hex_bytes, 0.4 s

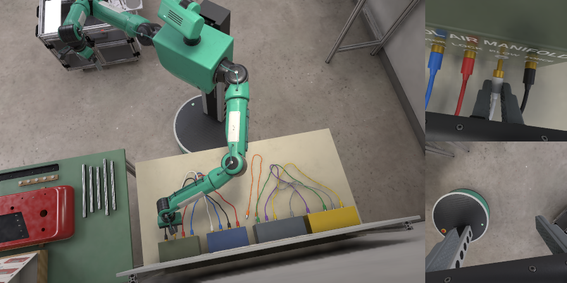R -644 1171 858, 0 100 0, -85 0 53, 110. L -237 1478 71, 7 90 -42, -98 -1 -17, 14. Base. Camera 1546, -3 94 35, 100 3 0

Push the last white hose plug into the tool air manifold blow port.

7FC7FF7FF8008008000008597FD827800800800FFE800800800
